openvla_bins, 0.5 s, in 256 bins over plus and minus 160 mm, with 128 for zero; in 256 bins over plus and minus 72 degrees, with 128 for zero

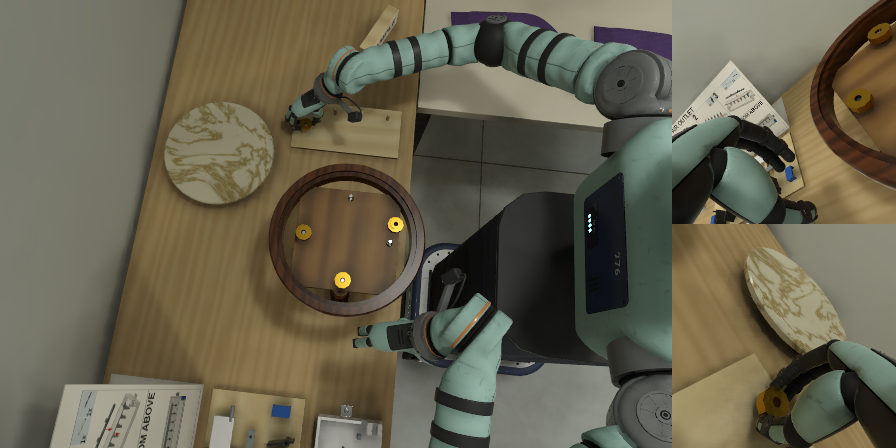R -68 -232 1124, -2 25 97, -99 15 -6, 22, tips 13 22 104, 20 57 105, 5 56 105. L 75 179 786, -2 25 97, 99 -13 5, 39, tips 12 -14 104, 20 -65 105, 5 -65 105. Base. Camera 1841, 2 -25 -97

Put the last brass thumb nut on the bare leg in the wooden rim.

130 115 71 128 120 99 22 128 129 127 128 128 128 128 128 129 128 128 128 128 128 128 126 128 128 128 128 128 128 128 128 128 128 128 128
